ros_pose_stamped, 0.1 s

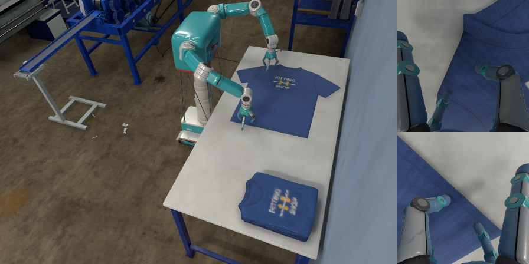R 514 -484 26, 0 0 -100, -100 3 0, 55, tips 0 -35 123, 93 0 111, 0 34 123, -92 0 112. L 530 136 29, -1 0 -100, 100 -2 -1, 55, tips 0 35 123, 95 0 110, 0 -34 123, -95 0 110. Base. Camera 861 -1801 1425, -32 60 -74, 92 37 -11
right_pose: {position: {x: 0.5140, y: -0.4836, z: 0.0256}, orientation: {x: -0.695, y: 0.719, z: -0.001, w: 0.001}}
right_gripper: {position: 0.0554}
right_thumb: {thumb_x: 0.0000, thumb_y: -0.0346, thumb_z: 0.1228}
right_index: {index_x: 0.0932, index_y: 0.0000, index_z: 0.1112}
right_middle: {middle_x: 0.0000, middle_y: 0.0342, middle_z: 0.1231}
right_ring: {ring_x: -0.0921, ring_y: 0.0000, ring_z: 0.1121}
left_pose: {position: {x: 0.5297, y: 0.1357, z: 0.0293}, orientation: {x: -0.716, y: -0.698, z: 0.001, w: 0.002}}
left_gripper: {position: 0.0553}
left_thumb: {thumb_x: 0.0000, thumb_y: 0.0347, thumb_z: 0.1229}
left_index: {index_x: 0.0947, index_y: 0.0000, index_z: 0.1099}
left_middle: {middle_x: 0.0000, middle_y: -0.0340, middle_z: 0.1229}
left_ring: {ring_x: -0.0947, ring_y: 0.0000, ring_z: 0.1100}
base: {forward: 0.0000, left: 0.0000, turn_left: 0.000}

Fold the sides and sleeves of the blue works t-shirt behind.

right_pose: {position: {x: 0.5135, y: -0.4835, z: 0.0213}, orientation: {x: -0.696, y: 0.719, z: -0.002, w: 0.001}}
right_gripper: {position: 0.0553}
right_index: {index_x: 0.0964, index_y: 0.0000, index_z: 0.1080}
right_middle: {middle_x: 0.0000, middle_y: 0.0341, middle_z: 0.1227}
right_ring: {ring_x: -0.0961, ring_y: 0.0000, ring_z: 0.1082}
left_pose: {position: {x: 0.5299, y: 0.1364, z: 0.0253}, orientation: {x: -0.716, y: -0.698, z: -0.002, w: -0.001}}
left_gripper: {position: 0.0555}
left_thumb: {thumb_x: 0.0000, thumb_y: 0.0338, thumb_z: 0.1227}
left_index: {index_x: 0.0968, index_y: 0.0000, index_z: 0.1079}
left_middle: {middle_x: 0.0000, middle_y: -0.0342, middle_z: 0.1229}
left_ring: {ring_x: -0.0968, ring_y: 0.0000, ring_z: 0.1079}
base: {forward: 0.0002, left: 0.0000, turn_left: 0.000}
